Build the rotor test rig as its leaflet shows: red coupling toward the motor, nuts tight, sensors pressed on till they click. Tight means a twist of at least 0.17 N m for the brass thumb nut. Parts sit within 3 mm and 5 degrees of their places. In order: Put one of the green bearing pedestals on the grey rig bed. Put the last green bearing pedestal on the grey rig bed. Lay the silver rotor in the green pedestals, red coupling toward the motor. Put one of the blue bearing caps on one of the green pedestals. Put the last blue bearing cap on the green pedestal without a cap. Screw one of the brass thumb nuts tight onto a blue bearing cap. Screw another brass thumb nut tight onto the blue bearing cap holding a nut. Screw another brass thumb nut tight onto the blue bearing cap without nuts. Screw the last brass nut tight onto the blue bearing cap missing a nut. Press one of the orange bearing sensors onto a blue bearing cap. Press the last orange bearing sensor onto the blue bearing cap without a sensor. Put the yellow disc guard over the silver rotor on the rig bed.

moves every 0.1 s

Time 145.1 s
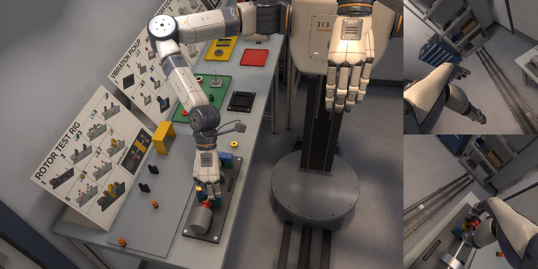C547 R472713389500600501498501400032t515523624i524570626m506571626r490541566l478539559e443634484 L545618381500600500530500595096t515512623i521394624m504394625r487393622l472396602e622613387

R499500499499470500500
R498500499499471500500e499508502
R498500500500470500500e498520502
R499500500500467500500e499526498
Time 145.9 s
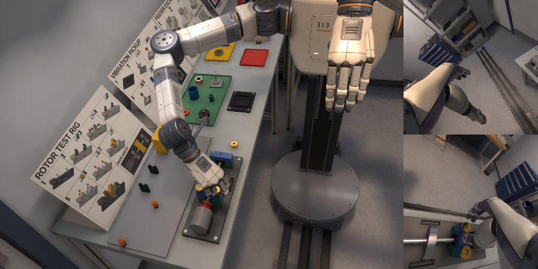C547 R472713389499600500581501441032t515523624i524570626m506571626r490540566l478539559e444647480 L545618381500600500530500595096t515512623i521394624m504394625r487393622l472396602e621613388

R501500499500442500500
R501501499500440500500e524507444
R501503499500440500500
R500504500500443501500e530497447
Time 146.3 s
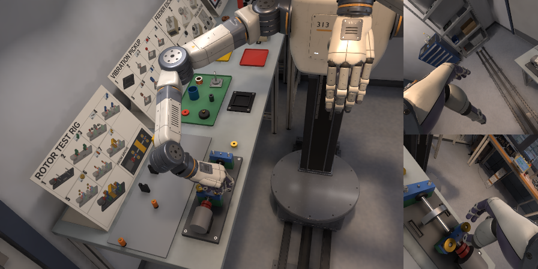C547 R472713389501600499598499518032t515523624i524570626m506571626r490540566l478539559e452651460 L545618380500600500530500595096t515512623i521394624m504394625r487393622l472396602e622613387

R500505500501451502500e528496457
R499504500501463502500e522496469
R499503500501480502500
hold
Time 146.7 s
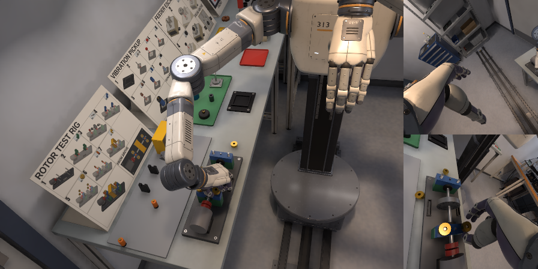C547 R472715389501600500577499564032t515523624i524570626m506571626r490540566l478539559e461650448 L545618380500600500530500595096t515512623i521394624m504394625r487393622l472396602e622613387

hold
hold
R500501500t500504500i500495500m500495500
R500502500500501500500
